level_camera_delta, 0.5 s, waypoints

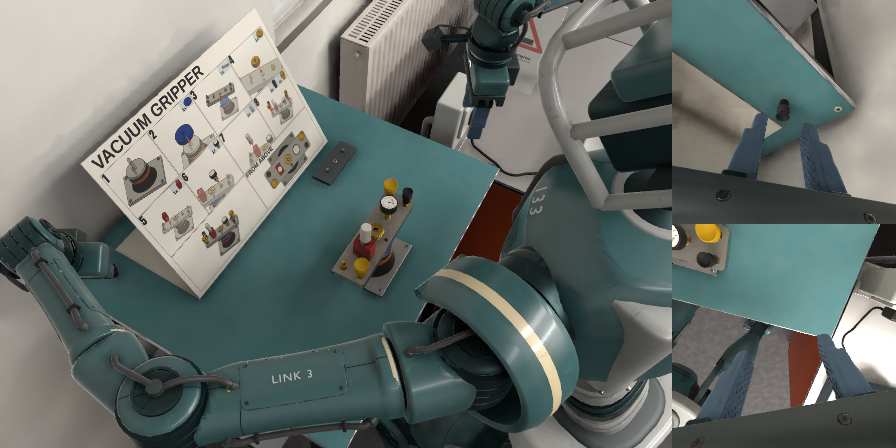R 226 669 672, 0 100 0, 2 0 100, 60. L -375 805 459, -1 93 37, -100 0 -2, 31. Base. Camera 892, 1 82 57, 100 -1 0

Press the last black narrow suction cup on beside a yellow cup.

L496563542 B500500500
